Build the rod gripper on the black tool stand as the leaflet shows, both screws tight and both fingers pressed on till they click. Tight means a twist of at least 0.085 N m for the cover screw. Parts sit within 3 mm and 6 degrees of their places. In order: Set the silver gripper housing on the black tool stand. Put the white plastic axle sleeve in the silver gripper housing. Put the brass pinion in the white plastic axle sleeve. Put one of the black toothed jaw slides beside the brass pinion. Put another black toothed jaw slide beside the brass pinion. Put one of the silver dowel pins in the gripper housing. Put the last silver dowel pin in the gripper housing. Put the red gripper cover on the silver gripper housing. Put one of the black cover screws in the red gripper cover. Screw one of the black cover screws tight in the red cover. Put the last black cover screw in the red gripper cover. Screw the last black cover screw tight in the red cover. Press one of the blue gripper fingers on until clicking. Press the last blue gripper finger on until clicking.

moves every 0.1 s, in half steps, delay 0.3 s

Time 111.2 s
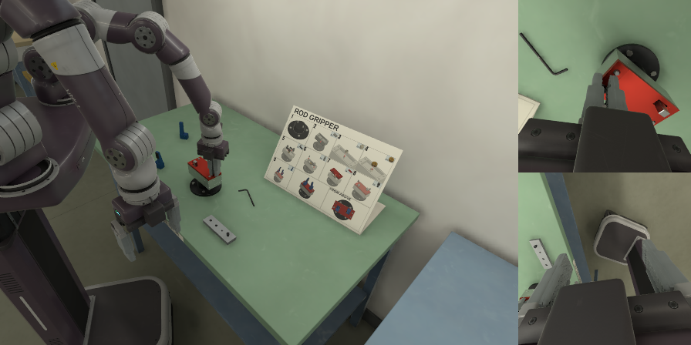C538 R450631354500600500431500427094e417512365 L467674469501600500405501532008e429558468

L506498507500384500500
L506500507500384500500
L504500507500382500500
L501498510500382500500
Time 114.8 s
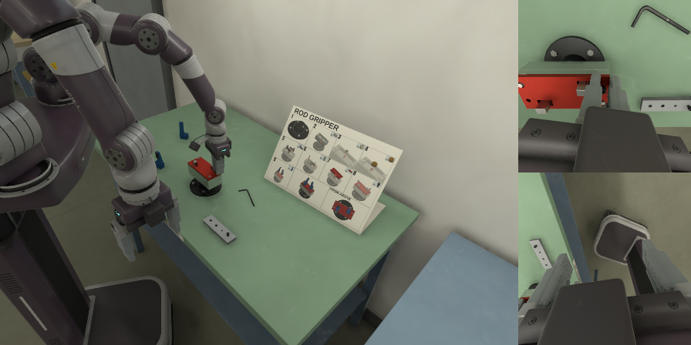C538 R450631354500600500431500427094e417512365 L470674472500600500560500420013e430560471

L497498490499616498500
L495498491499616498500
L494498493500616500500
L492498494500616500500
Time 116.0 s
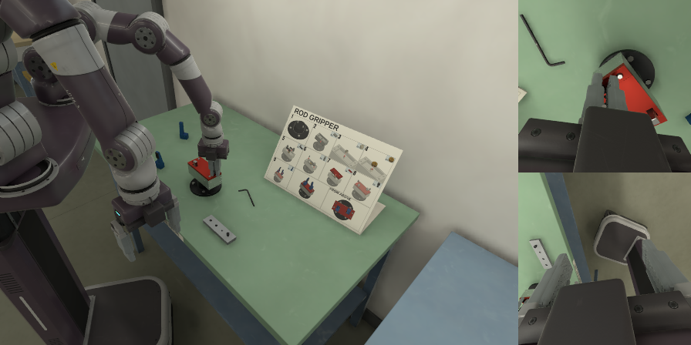C538 R450631354500600500431500427094e417512365 L467674469500600500402500521008e430558468

L502498499500450500510
L504498501500402500505
L507498502500384500500
L507500502501384502500
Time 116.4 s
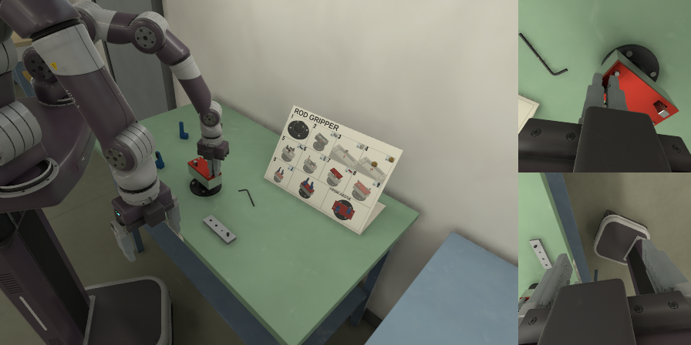C538 R450631354500600500431500427094e417512365 L467674469500600500405500531008e429558468

L505500505500384500500
L506498507500384500500
L503498510500384500500
L501498510500382500500
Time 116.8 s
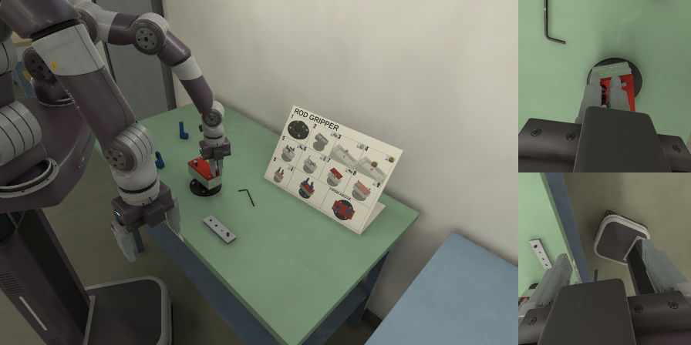C538 R450631354500600500431500427094e417512365 L469674469500600500412500453013e430559468

L498498509500382500500
L498498509500384500500
L496498509500384500500
L494498508500400500500
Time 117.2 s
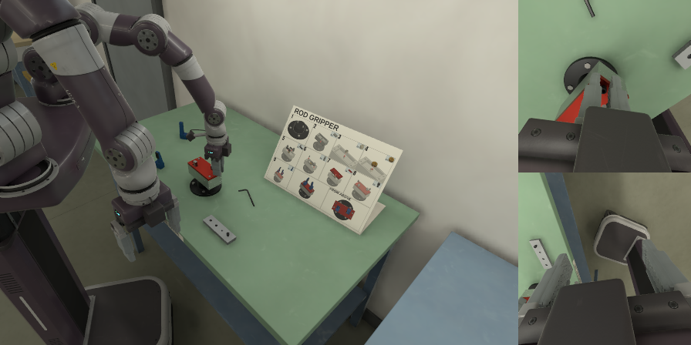C538 R450631354500600500431500427094e417512365 L470674471500600500480500402013e430560469

L497500503500482500500
L501500496500570500487
L502498491499610498500
L500498492499618498500
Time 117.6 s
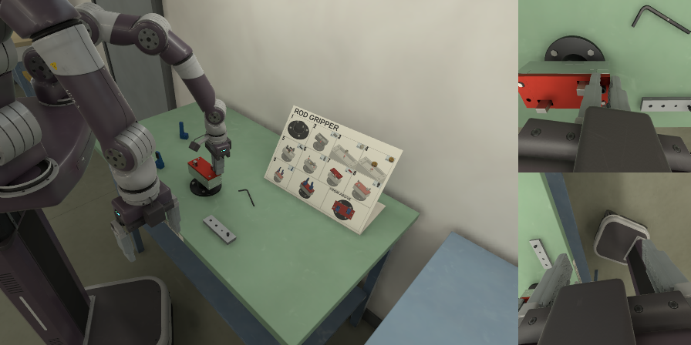C538 R450631354500600500431500427094e417512365 L469674472500600500560500420013e430560471

L497498490500616500500
L495498491500616500500
L492498494498616501500
L490498494498616501500
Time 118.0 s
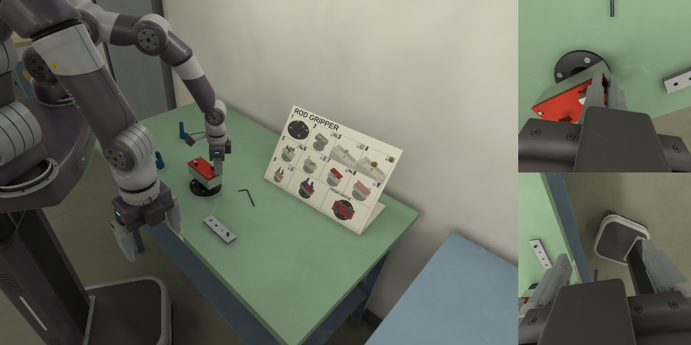C538 R450631354500600500431500427094e417512365 L470674471500600500496500400009e430560470

L491498496500616500500
L489496497500616500500
L487496499500616500500
Re501500498 L490496501500600500500e492500500
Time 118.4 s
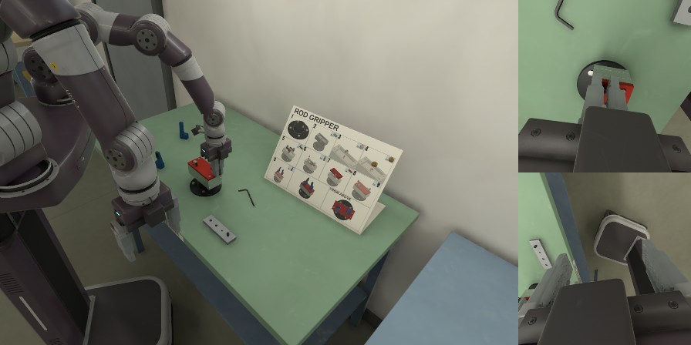C538 R450631354500600500431500427094e417512365 L469674469500600500420500440009e430560469

L496496501500518500500
L502496501500430500510
L507498502500392500504
L507498502500384500500
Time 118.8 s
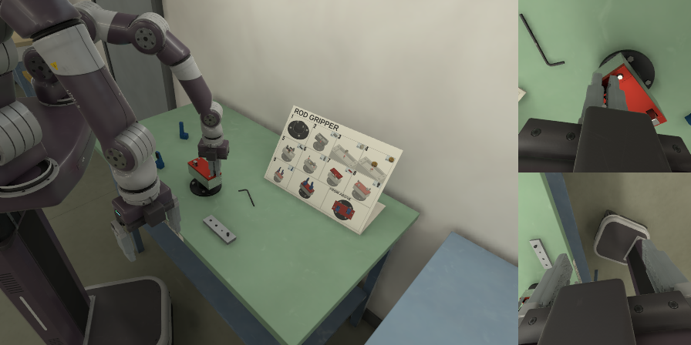C538 R450631354500600500431500427094e417512365 L467674469500600500402500519009e429559468

L505498505500384500500
L504498507500384500500
L503500510500384500500
L503500510500382500500
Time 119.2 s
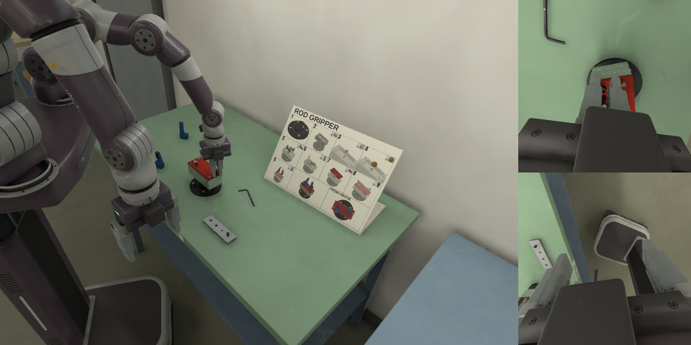C538 R450631354500600500431500427094e417512365 L469674469500600500412500453013e429560468

L501498510500382500500
L498498509500384500500
L496498509500386500500
L494498508500400500500
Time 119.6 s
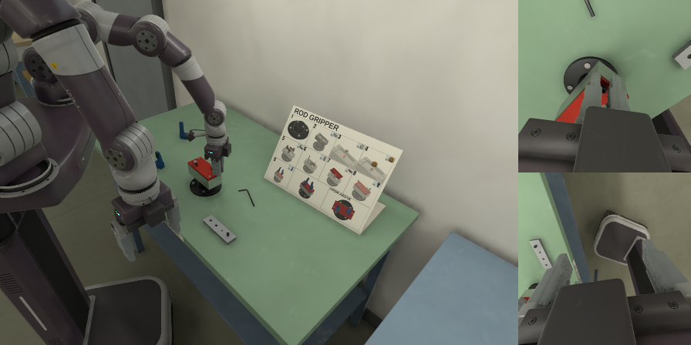C538 R450631354500600500431500427094e417512365 L470674471500600500481500402013e430561469

L496498501500480500500
L501498496499570498487
L502498493499610498500
L500498492500616500500
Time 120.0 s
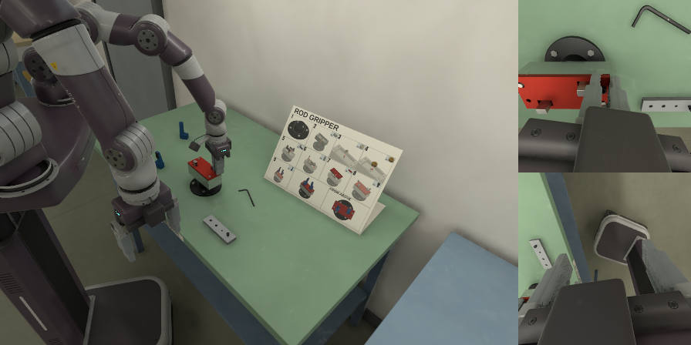C538 R450631354500600500431500427094e417512365 L470674472499600500560500420013e430560471

L497498490500616500500
L495498491500618500500
L494498493500616500500
L492498494500616500500
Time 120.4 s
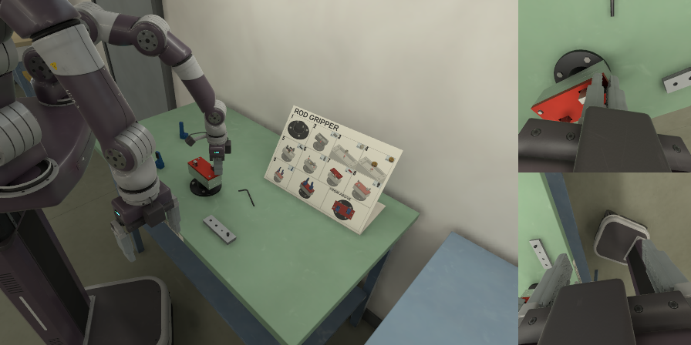C538 R450631354500600500431500427094e417512365 L470674471500600500497500400009e430561470

L490498494498618501500
L489498497498616501500
L487498499500616500500
L488498501500608500500
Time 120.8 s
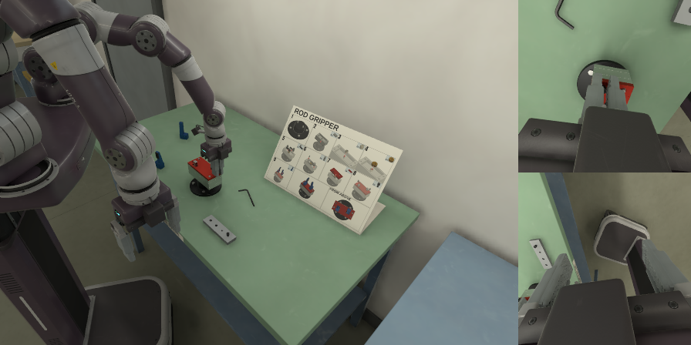C538 R450631354500600500431500427094e417512365 L469674469500600501420500439009e430560468

L492498502500568500500
hold
L496496501
hold
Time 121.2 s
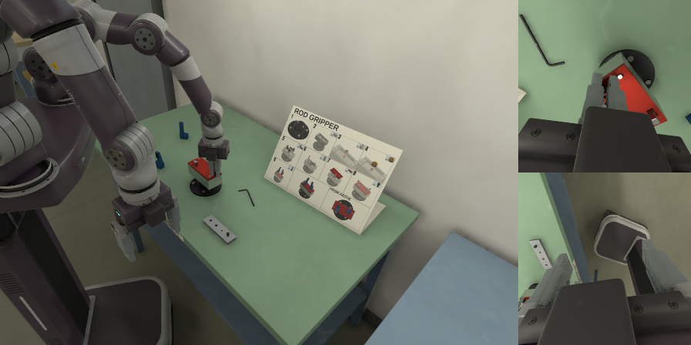C538 R450631354500600500431500427094e417512365 L467674469500600500402500521009e429559468

L498498501500492500510
L500496500500452500504
L504496501500408500500
L507498502500386500500
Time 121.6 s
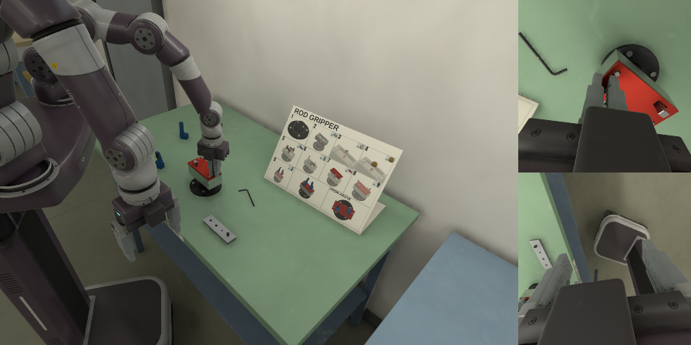C538 R450631354500600500431500427094e417512365 L467674469500600500405500531009e429559468

L507500502500384500500
L507498504500384500500
L506498507500382500500
L503498510500384500500
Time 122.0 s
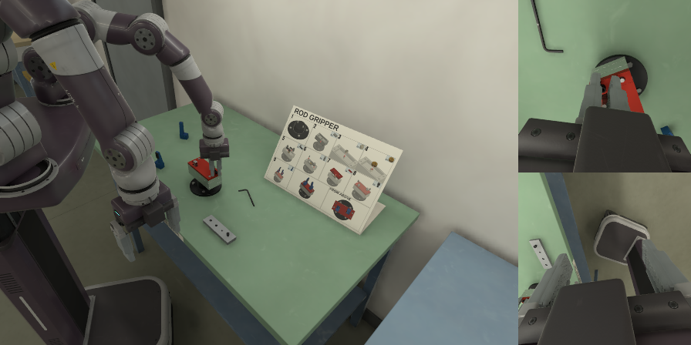C538 R450631354500600500431500427094e417512365 L468674469500600500404500474013e429559468

L501498510500384500500
L501498510500384500500
L498498509500384500500
L496498509500384500500
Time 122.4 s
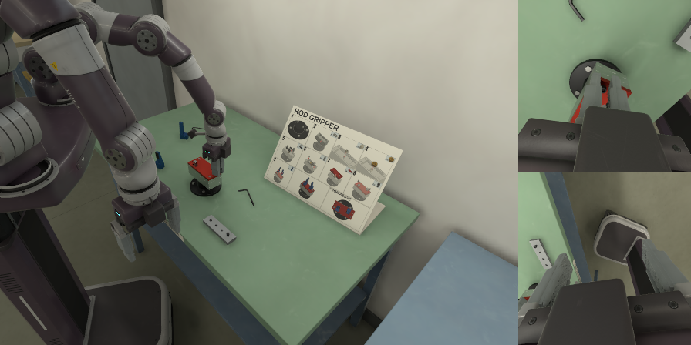C538 R450631354500600500431500427094e417512365 L470674470500600500459500409013e430560469

L494498508500400500500
L496500501500482500500
L501500496499570498487
L502498493499610498500
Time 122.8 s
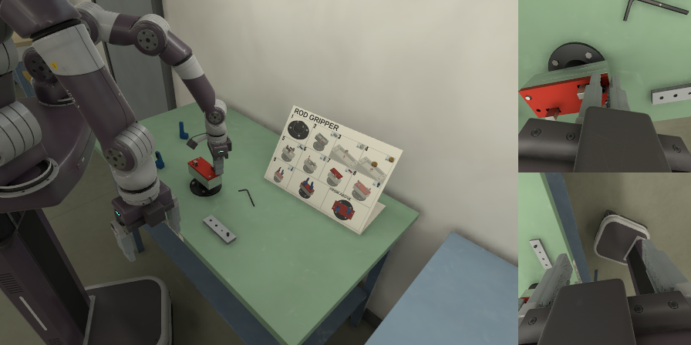C538 R450631354500600500431500427094e417512365 L470674472499600500545500411013e430560471

L498498492500616500500
L497498490500616500500
L495498491500616500500
L492496492499618498500
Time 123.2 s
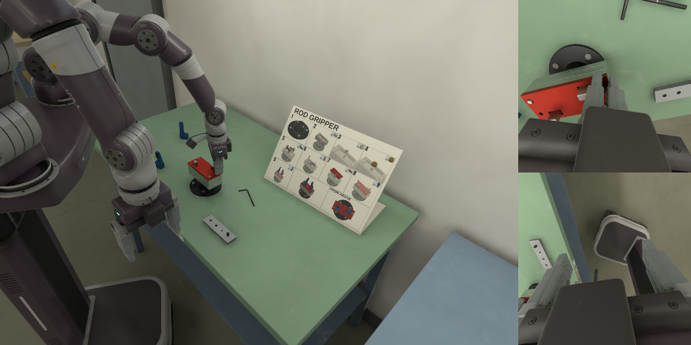C538 R450631354500600500431500427094e417512365 L470674472500600500529500404009e430560470

L490496494499616498500
L491498496500616500500
L489498497501616502500
L487496499500616500500
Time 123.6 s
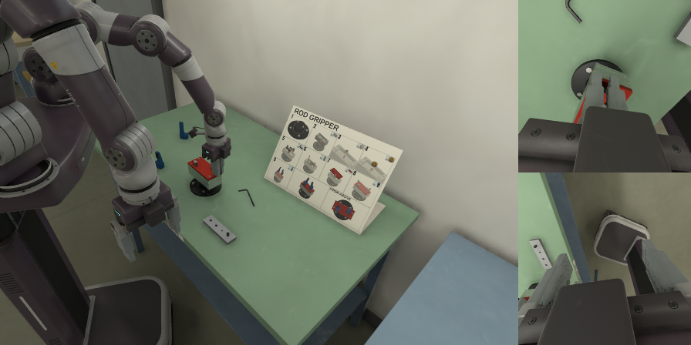C538 R450631354500600500431500427094e417512365 L469674470500600500435500424009e430560469

L490496501500600500500
L496496501500518500500
L502496501500430500510
L506496500500392500504
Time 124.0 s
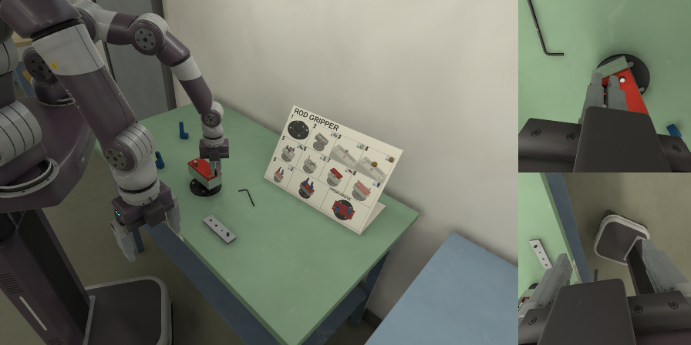C538 R450631354500600500431500427094e417512365 L468674469500600500400500502009e429559468

L507498502500384500500
L505500505500382500500
L505498509500384500500
L503498510500384500500
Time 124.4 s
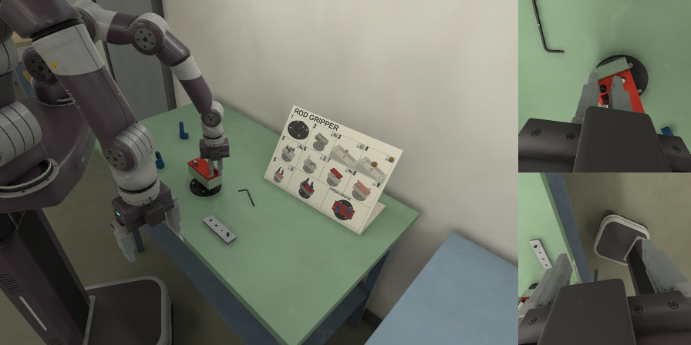C538 R450631354500600500431500427094e417512365 L468674469500600500403500474013e429559468

L503498510500382500500
L500498508500382500500
L496498509500384500500
L494500510500384500500
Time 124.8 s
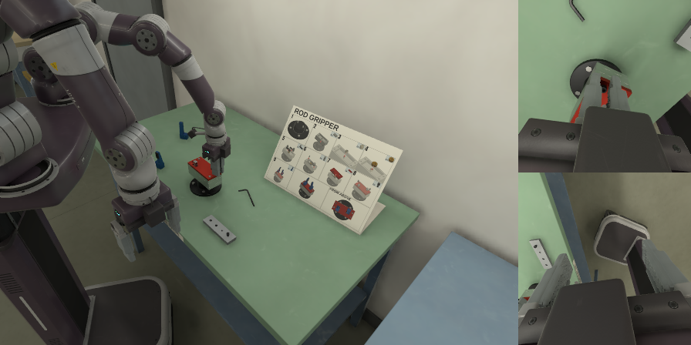C538 R450631354500600500431500427094e417512365 L470674470500600500459500409013e430560469

L494498508500400500500
L497498503500484500500
L501498496499570498487
L502500491499608498500
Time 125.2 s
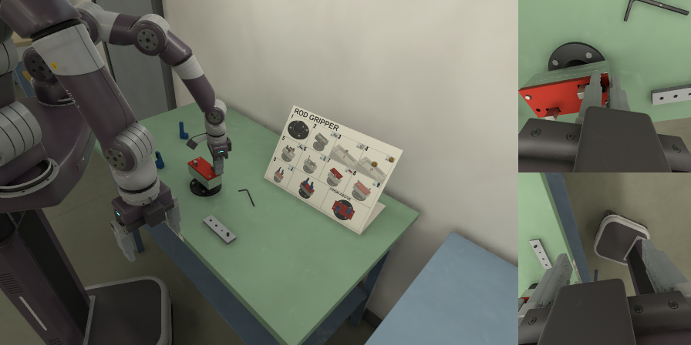C538 R450631354500600500431500427094e417512365 L470674472500600500545500411013e430560470

L500498492500616500500
L498498492500618500500
L495498491500616500500
L492498492500616500500
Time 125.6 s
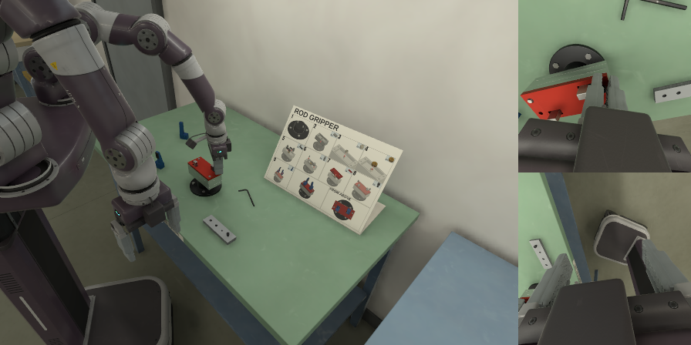C538 R450631354500600500431500427094e417512365 L470674471500600500519500402009e430560470

L490498494500616500500
L489498497500616500500
L489498497500616500500
L487498499500616500500
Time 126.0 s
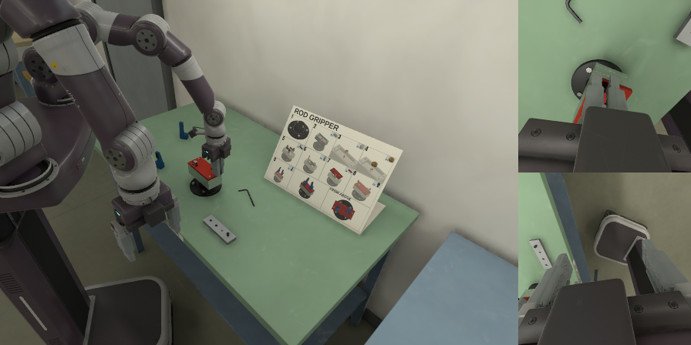C538 R450631354500600500431500427094e417512365 L469674470500600500435500424009e430560469

L488498501500608500500
L492498502500568500500
hold
L496498501
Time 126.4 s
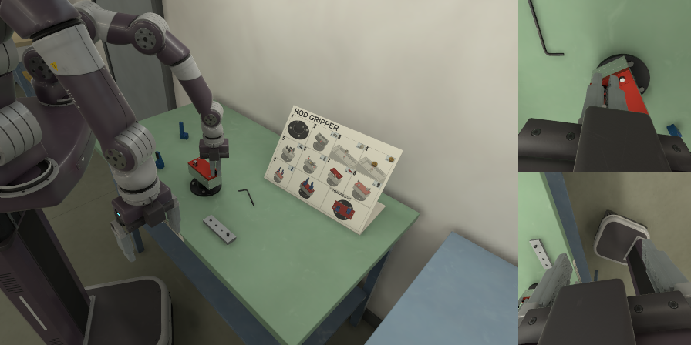C538 R450631354500600500431500427094e417512365 L468674469501600500400501502009e429559468

hold
L498498501501492502510
L500498500501452502504
L504498501500408500500
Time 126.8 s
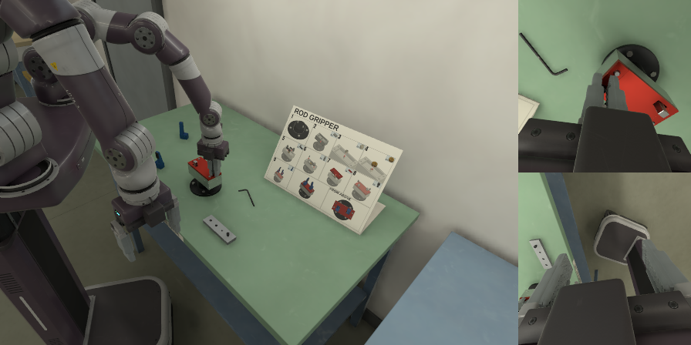C538 R450631354500600500431500427094e417512365 L467674469501600500405501531009e429559468

L509498502499388498500
L509498504500382500500
L507498504500382500500
L504498507500382500500
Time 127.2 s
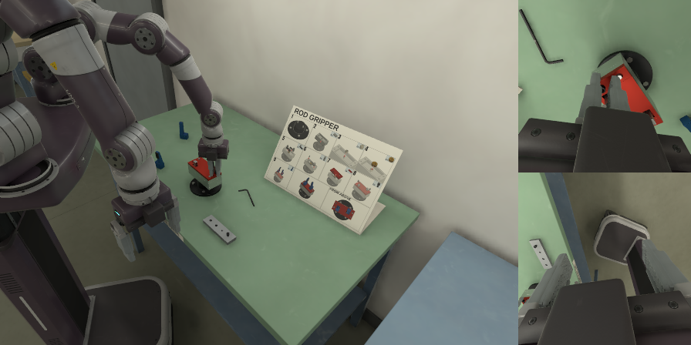C538 R450631354500600500431500427094e417512365 L467674469500600500400500496013e429559468

L503498510500384500500
L501498510500384500500
L500498508500384500500
L498498509500384500500
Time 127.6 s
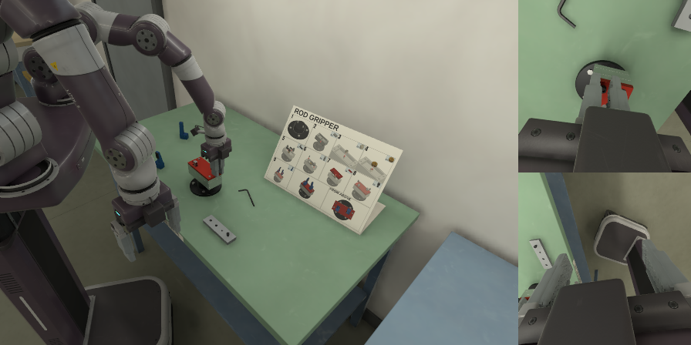C538 R450631354500600500431500427094e417512365 L470674470500600500440500420013e430560469

L496498509500384500500
L494498508500400500500
L497498503500482500500
L501498496500570500487
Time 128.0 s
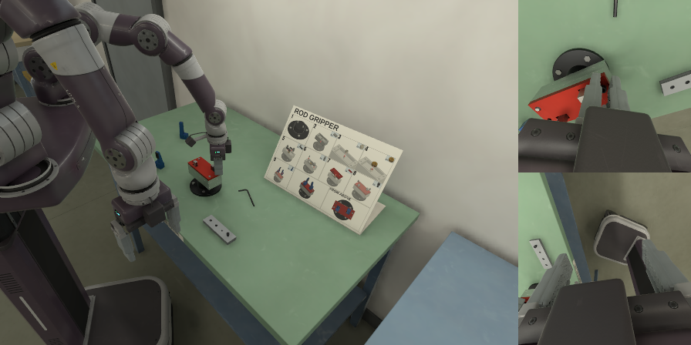C538 R450631354500600500431500427094e417512365 L470674472500600500524500403013e430560470

L502498491499610498500
L498500492499616498500
L495498491500618500500
L494498491500616500500
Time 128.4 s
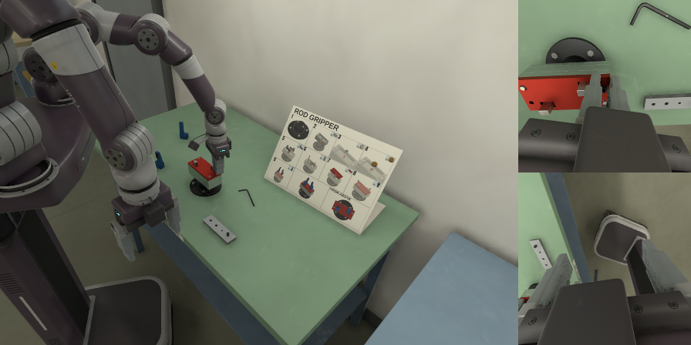C538 R450631354500600500431500427094e417512365 L470674472499600500539500408009e430560470

L492498494500616500500
L492498494500616500500
L491498496500616500500
L489498497500616500500
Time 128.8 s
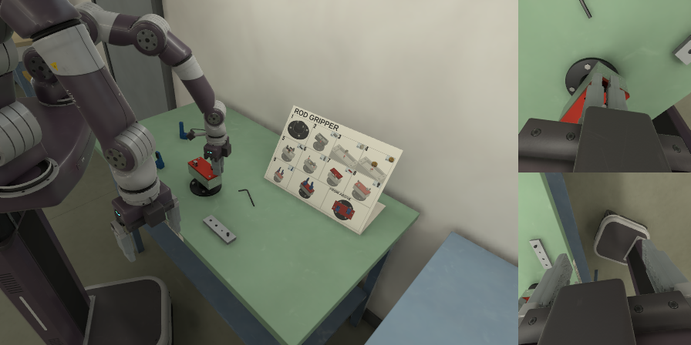C538 R450631354500600500431500427094e417512365 L470674470500600500454500411009e430560469

L487498499500616500500
L490498501500600500500
L496498501500518500500
L502498501500430500510
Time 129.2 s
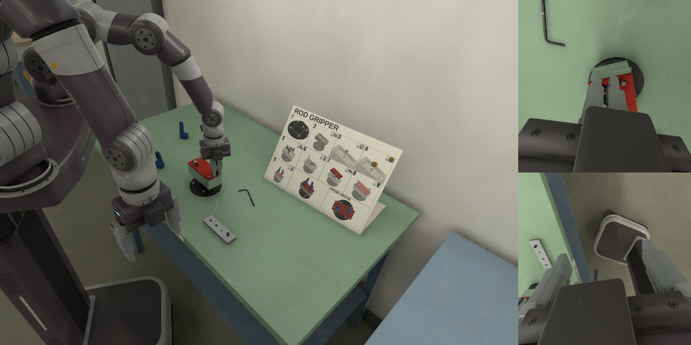C538 R450631354500600500431500427094e417512365 L468674469500600500405500469009e430559468

L505498503500392500504
L507498502500384500500
L507498504500384500500
L504500507500382500500
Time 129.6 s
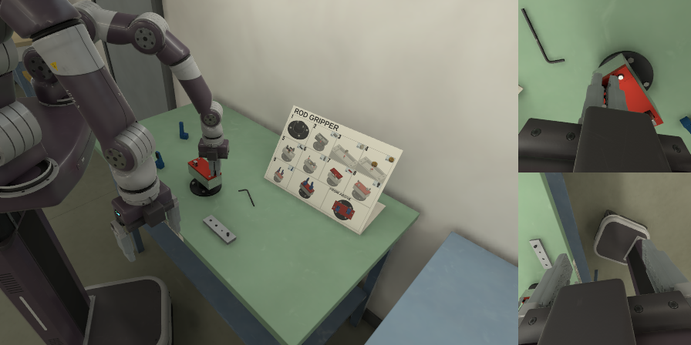C538 R450631354500600500431500427094e417512365 L468674469500600500400500495017e429559468

L503500510500384500500
L503498510500384500500
L501498510500384500500
L498498509500384500500
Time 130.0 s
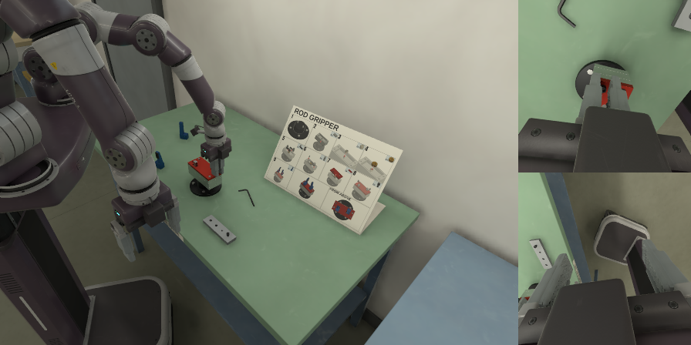C538 R450631354500600500431500427094e417512365 L469674470500600500441500420013e430560469

L496498509500384500500
L494498508500400500500
L497498503499482498500
L501498496499570498487
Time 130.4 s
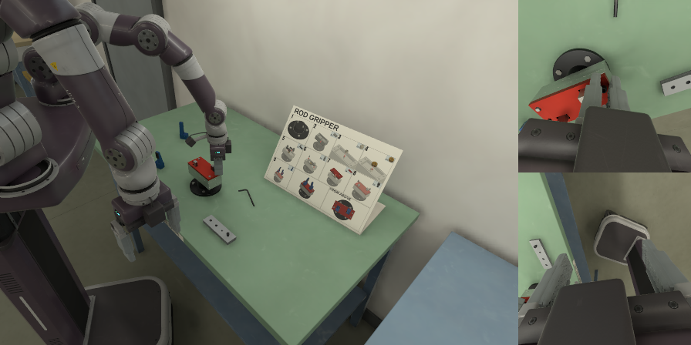C538 R450631354500600500431500427094e417512365 L470674472499600500524500403013e430560470

L500498492500610500500
L498498492500616500500
L495498491500616500500
L494498491500616500500
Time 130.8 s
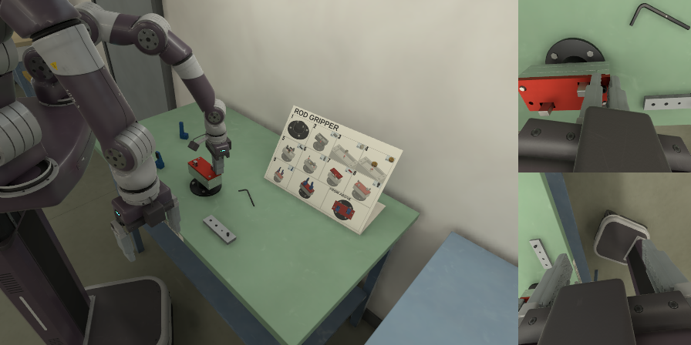C538 R450631354500600500431500427094e417512365 L470674472500600500549500413012e430560470

L492498494500618500500
L490498494500618500500
L489498497500616500500
L489498497500616500500
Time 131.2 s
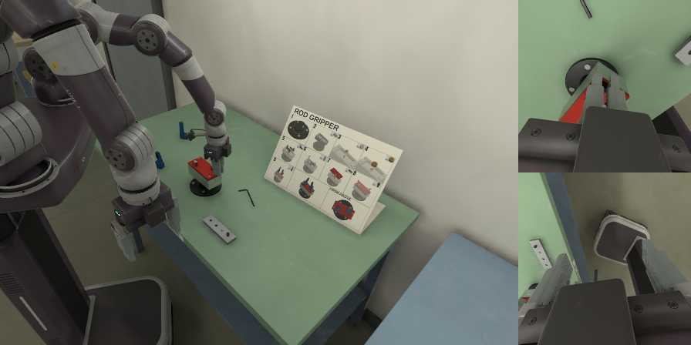C538 R450631354500600500431500427094e417512365 L470674470500600500454500411009e430560469

L487498499500616500500
L488498501500608500500
L492498502500568500500
hold
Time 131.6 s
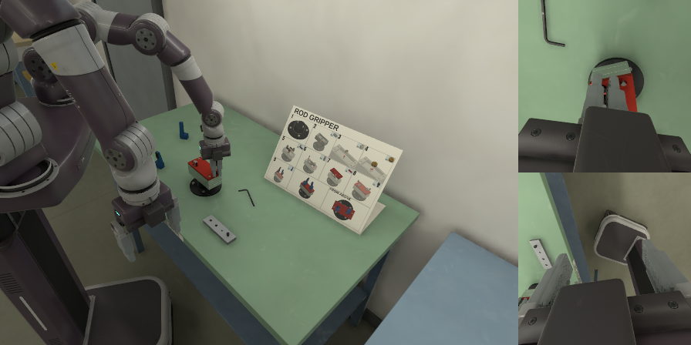C538 R450631354500600500431500427094e417512365 L468674469500600500402500479009e430559468

hold
hold
L501496502500452500510
L504496501501402502504
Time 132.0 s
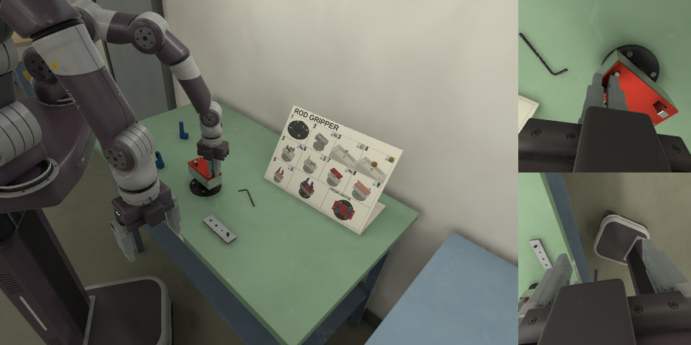C538 R450631354500600500431500427094e417512365 L467674469501600500405500531009e429559468

L507498502501384502500
L509498502500384500500
L505500505500384500500
L504500507500384500500
